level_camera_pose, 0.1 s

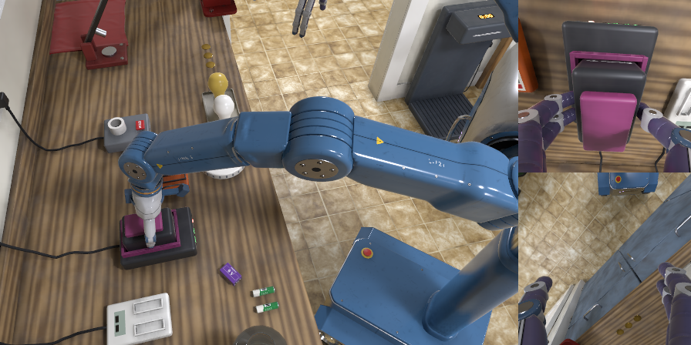R 153 646 1016, 0 100 0, -53 0 -85, 126, tips 0 -75 146, 12 74 147, -12 74 147. L -241 776 418, -18 98 -4, 23 0 -97, 68, tips 0 45 146, 12 -40 147, -12 -40 147. Camera 1760, 0 81 59, 100 -1 0
R538662504500600500447500415126t500500500i500500500m500500500 L440694354482598496523500403068t500500500i500500500m500500500

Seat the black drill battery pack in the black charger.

L440694355482598496523500403054t500493500i500505500m500505500
